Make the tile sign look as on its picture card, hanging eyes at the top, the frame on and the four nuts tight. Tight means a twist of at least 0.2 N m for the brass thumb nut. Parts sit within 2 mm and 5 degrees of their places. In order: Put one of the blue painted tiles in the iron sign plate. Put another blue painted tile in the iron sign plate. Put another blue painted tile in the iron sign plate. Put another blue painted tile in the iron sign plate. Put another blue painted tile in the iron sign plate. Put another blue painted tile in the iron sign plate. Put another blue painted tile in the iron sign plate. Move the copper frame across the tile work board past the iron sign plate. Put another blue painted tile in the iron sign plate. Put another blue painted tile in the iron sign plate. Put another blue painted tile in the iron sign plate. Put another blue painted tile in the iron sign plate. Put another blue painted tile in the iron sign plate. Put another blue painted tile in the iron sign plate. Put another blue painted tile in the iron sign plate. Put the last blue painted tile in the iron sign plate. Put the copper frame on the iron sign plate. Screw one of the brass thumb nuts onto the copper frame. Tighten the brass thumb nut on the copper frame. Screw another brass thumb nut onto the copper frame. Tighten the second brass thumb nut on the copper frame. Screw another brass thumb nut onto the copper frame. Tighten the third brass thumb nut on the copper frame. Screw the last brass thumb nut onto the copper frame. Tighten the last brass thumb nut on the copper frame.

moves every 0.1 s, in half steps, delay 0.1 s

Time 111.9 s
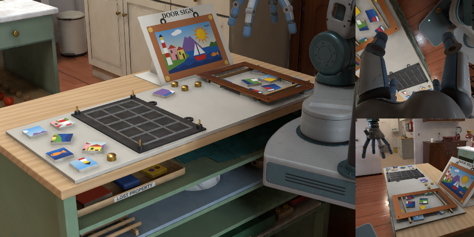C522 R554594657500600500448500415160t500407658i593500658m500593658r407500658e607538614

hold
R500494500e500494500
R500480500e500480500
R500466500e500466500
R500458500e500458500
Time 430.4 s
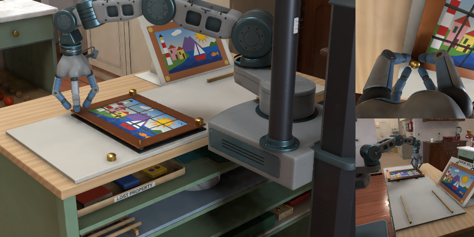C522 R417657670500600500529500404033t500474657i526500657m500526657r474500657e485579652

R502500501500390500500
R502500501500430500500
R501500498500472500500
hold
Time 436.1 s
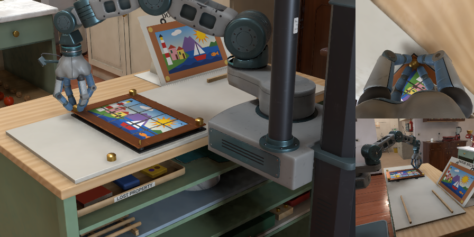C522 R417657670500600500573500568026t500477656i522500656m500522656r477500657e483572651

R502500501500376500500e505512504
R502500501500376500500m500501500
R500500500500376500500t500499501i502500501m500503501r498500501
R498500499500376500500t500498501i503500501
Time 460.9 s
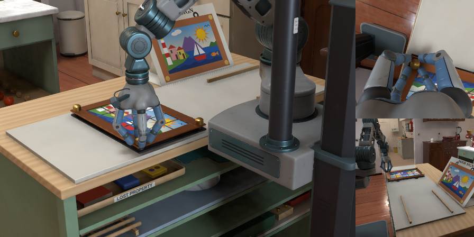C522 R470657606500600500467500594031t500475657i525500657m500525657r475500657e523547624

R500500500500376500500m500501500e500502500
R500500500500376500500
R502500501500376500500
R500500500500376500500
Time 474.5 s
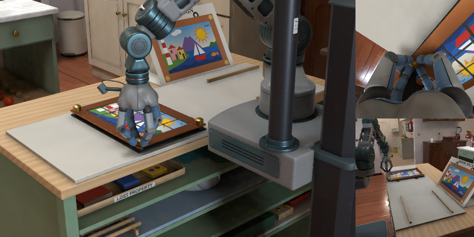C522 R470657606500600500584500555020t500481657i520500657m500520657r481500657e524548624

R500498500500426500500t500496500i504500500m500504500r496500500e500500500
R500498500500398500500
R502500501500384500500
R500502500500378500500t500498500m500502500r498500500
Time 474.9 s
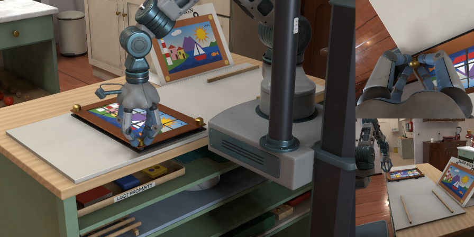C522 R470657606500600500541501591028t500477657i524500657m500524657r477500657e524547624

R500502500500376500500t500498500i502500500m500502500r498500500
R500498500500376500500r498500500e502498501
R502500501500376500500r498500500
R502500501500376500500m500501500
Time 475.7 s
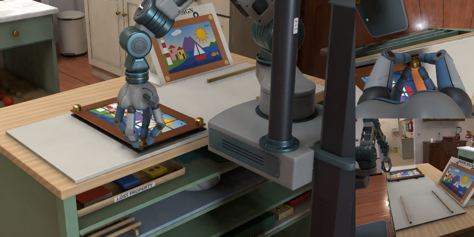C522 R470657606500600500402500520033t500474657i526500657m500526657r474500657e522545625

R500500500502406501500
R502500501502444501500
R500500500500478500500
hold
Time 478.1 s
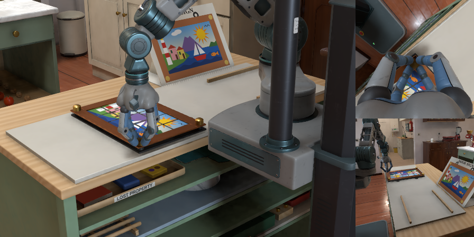C522 R470658607500600500439500579017t500482656i518500656m500518656r481500657e522547624

R502498501499618502500
R502498501499606502500
R502498501500566500500m500476486
Rm500477486
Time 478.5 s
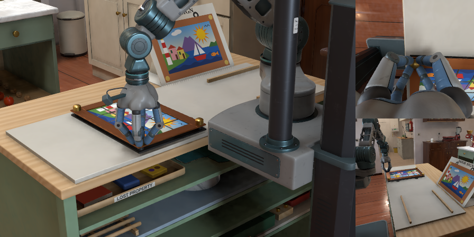C522 R470658606500600500512500599017t500483656i518500657m500519656r482500657e523547624

R500498500500506500500i475501484m500476486
Ri474501484r526501484
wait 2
Ri473501484r527501484
R501498503i473501484r527501484
Ri473502484r527502484
Ri473502484r527502484
Rt500515492i473502483r527502484
Ri473502483r527502484
Ri473502483r527502484
R501498503500512500500i473502483m500474485r527502484
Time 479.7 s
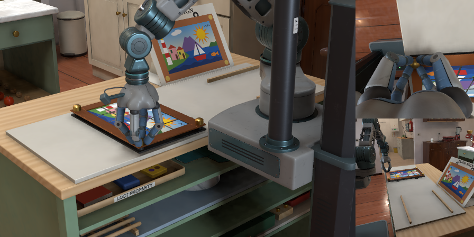C522 R470657606500600500515500599018t500482656i519500657m500520657r481500657e523547624

R501498503500528500500i473502483r527502484
R501498503500540500500i473503483m501475486r527503484e506506500
R501498503500542500500i473503484r527503484
R502498501500542500500i473503483m501474484r527503483
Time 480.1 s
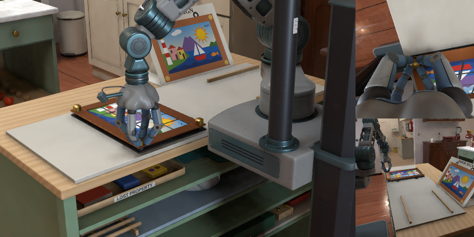C522 R470657606500600500533500594018t500482656i518500657m500520657r481500657e523547624

R502498501500542500500i473503483m501474485r527503483
R502496501500542500500i473503483r527503483
R502498501500542500500i473503483m501475485r527503483
R502498501500534500500i473503483m501475485r527503483
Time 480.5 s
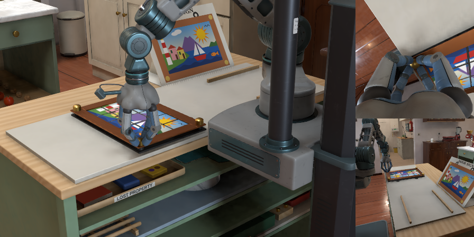C522 R470657606500600500557500582019t500482656i518500657m500520657r481500657e524548624

R502498501500520500500i473504483m501474484r527504483
Ri473504483m501474485r527504483
Rt500515493i473504483m501474485r528504483
Ri473504483m501474485r528504483
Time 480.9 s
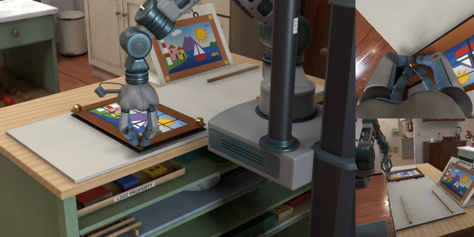C522 R470657607500600500566501575019t500482656i518500657m500520657r481500657e524548624

Rt500511494i479503488m501480489r522503488
Rt500504498i493501497m500493497r508501497
Rt500499500i501500500m500501500r499500500
Rt500497500i503500500m500503500r497500500
Rt500496500i504500500m500505500r495500500
Rt500482500i518500499m500518500r482500499
Rm500515500r484500499
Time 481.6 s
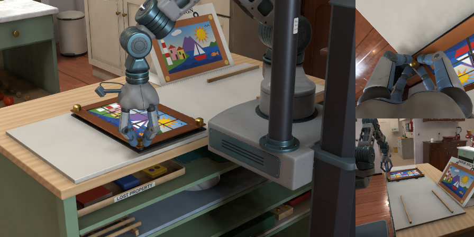C522 R470657607500600500567500574027t500477657i523500657m500524657r477500658e524548624

Rt500488500i513500500m500511500r489500500
Ri505500500r496500500
hold
R500498500
R500488500
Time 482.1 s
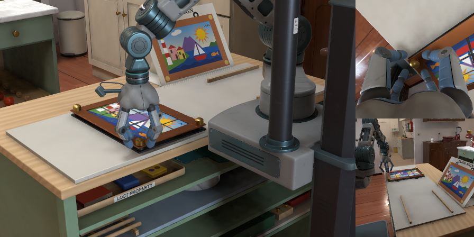C522 R470657607500600500567500574056t500462657i538500657m500537657r463500657e524548624

R502476501
R511464500500496500500
R524456499500492500500
R543452496501486498500
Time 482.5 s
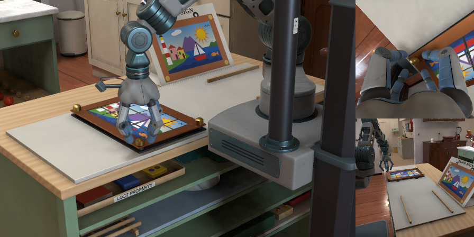C522 R471653607500600500566501575056t500462657i538500657m500537657r463500657e526545625

R555444492500482500500
R550414495500484500500
R536390497501488498500
R516420498
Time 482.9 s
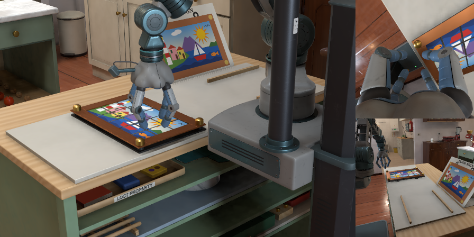C522 R480640606499600500558501582056t500462657i538500657m500537657r463500657e539538627

R503470497501498498500
hold
R500500500
hold
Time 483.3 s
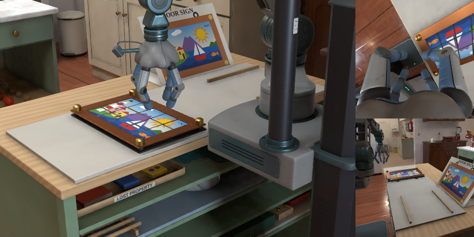C522 R483630605500600500555500583056t500462657i538500657m500537657r463500657e544535629

hold
hold
hold
hold
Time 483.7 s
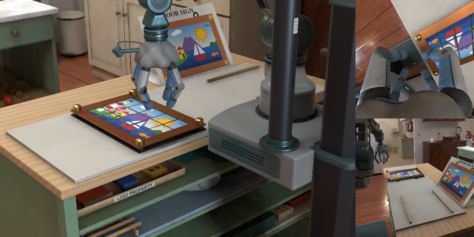C522 R483629605500600500555500583056t500462657i538500657m500537657r463500657e544535629

hold
hold
hold
hold
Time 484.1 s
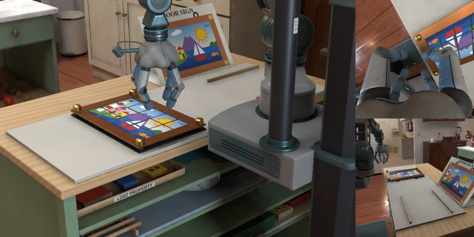C522 R483629605500600500555500583056t500462657i538500657m500537657r463500657e544535629

done
